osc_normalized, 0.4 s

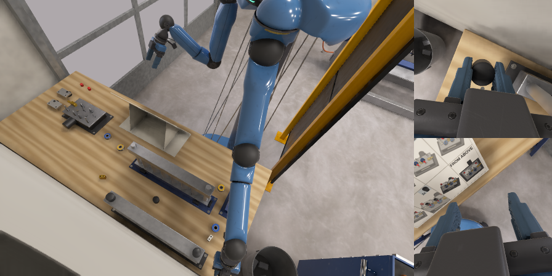R 462 -254 1132, 47 17 -87, 33 -94 0, 70. L 312 808 919, 15 30 -94, 89 -46 -1, 31. Base. Camera 447 753 1884, -20 -51 -84, -97 23 9

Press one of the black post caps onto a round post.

[0.000, 0.000, 0.000, 0.000, 0.000, 0.000, -0.50, -0.039, -0.156, 0.114, 0.000, 0.000, 0.000, 0.67, 0.000, 0.000, 0.000]
